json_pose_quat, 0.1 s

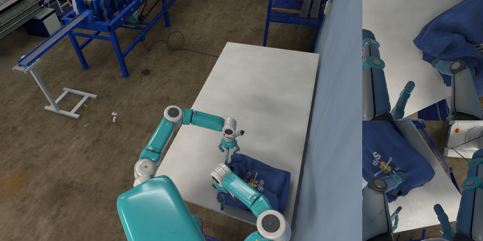R 353 98 242, 19 12 -97, -73 68 -6, 73, tips 0 -47 123, 94 0 110, 0 39 123, -96 0 108. L 518 325 158, 0 0 -100, 74 -67 0, 47, tips 0 30 124, 93 0 112, 0 -30 123, -93 0 111. Base. Camera 3 -422 1425, 23 64 -74, 89 -44 -11
{"right": {"position": [0.353, 0.098, 0.242], "rotation": [0.111, -0.400, 0.909, 0.018], "gripper": 0.073, "thumb": [0.000, -0.047, 0.123], "index": [0.094, 0.000, 0.110], "middle": [0.000, 0.039, 0.123], "ring": [-0.096, 0.000, 0.108]}, "left": {"position": [0.518, 0.325, 0.158], "rotation": [0.001, 0.913, 0.407, 0.001], "gripper": 0.047, "thumb": [0.000, 0.030, 0.124], "index": [0.093, 0.000, 0.112], "middle": [0.000, -0.030, 0.123], "ring": [-0.093, 0.000, 0.111]}, "base": [0.000, 0.000, 0.000]}

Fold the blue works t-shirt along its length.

{"right": {"position": [0.362, 0.105, 0.218], "rotation": [0.097, -0.388, 0.916, 0.019], "gripper": 0.060, "thumb": [0.000, -0.039, 0.123], "index": [0.097, 0.000, 0.108], "middle": [0.000, 0.034, 0.123], "ring": [-0.096, 0.000, 0.109]}, "left": {"position": [0.530, 0.319, 0.150], "rotation": [0.001, 0.919, 0.395, 0.000], "thumb": [0.000, 0.030, 0.123], "index": [0.095, 0.000, 0.109], "ring": [-0.096, 0.000, 0.108]}}
